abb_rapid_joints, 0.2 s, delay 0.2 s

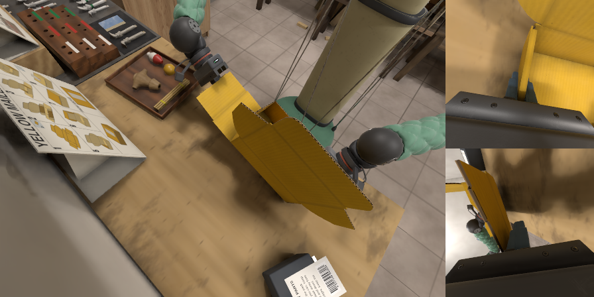R joints 36 39 -58 96 99 -57 22, 694 -54 112, -10 80 -59, 7 -59 -81, 0. L joints -2 30 -16 110 28 -59 37, 681 273 30, 57 -24 -79, 12 -92 37, 9. Torso joints 890. Base. Camera 1007 244 612, -33 -32 -89, -76 65 5
T_ROB_R: MoveAbsJ [35.9,39.2,-58.3,95.8,98.6,-56.9,22.2], vmax, fine, tool0;
T_ROB_R: g_MoveTo 0.0;
T_ROB_L: MoveAbsJ [-1.8,30.0,-16.1,109.5,27.9,-59.0,37.2], vmax, fine, tool0;
T_ROB_L: g_MoveTo 8.9;
Set_torso [889.9];
Set_base [0.0,0.0,0.0];

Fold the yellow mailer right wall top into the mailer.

T_ROB_R: MoveAbsJ [36.3,39.0,-58.7,96.3,97.7,-56.6,23.3], vmax, fine, tool0;
T_ROB_L: MoveAbsJ [-1.3,29.7,-17.1,109.9,24.4,-61.4,37.8], vmax, fine, tool0;
T_ROB_L: g_MoveTo 0.0;
